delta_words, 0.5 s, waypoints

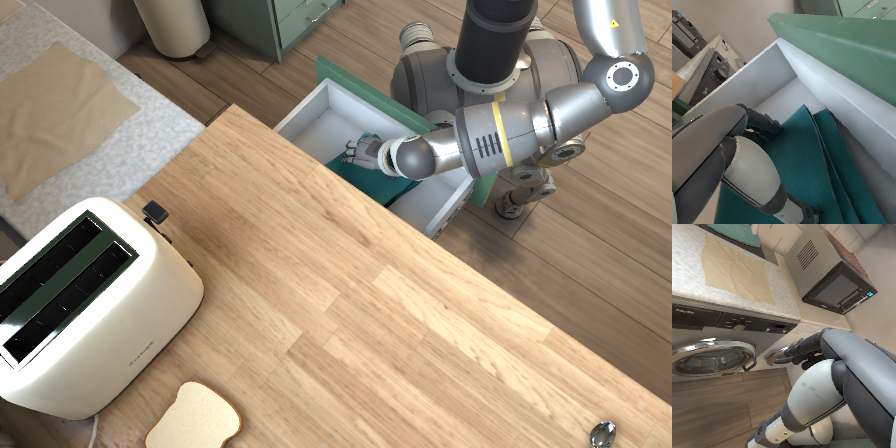R -158 581 932, -1 100 0, -100 -1 -9, 81, tips 13 -10 103, 18 89 104, 3 89 105, -11 90 102, -24 88 86. L 44 909 571, 2 99 14, 79 8 -61, 81, tips 13 7 103, 18 -89 104, 4 -90 105, -11 -90 102, -24 -88 86. Camera 1696, -3 90 43, 100 4 0

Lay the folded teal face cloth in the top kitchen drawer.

R left 1 tipaway 0 L right 2 away 4 tipaway 1 ccw 5t500500500i500500500r500500500l500500500
